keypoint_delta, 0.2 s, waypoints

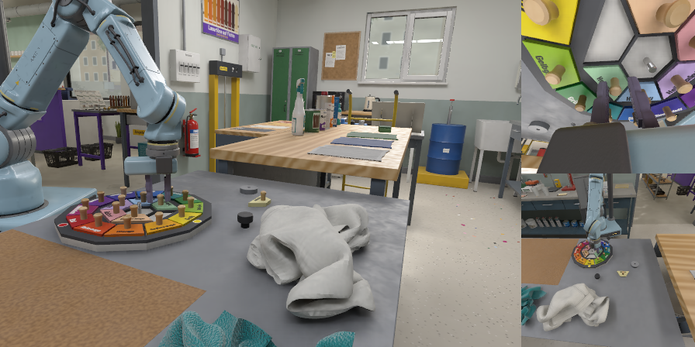R -205 222 706, 0 100 -1, -95 0 -31, 25. Base. Camera 268, 1 23 97, 100 -3 0

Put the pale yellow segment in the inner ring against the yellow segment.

R504480500502500503502501502 B500500500
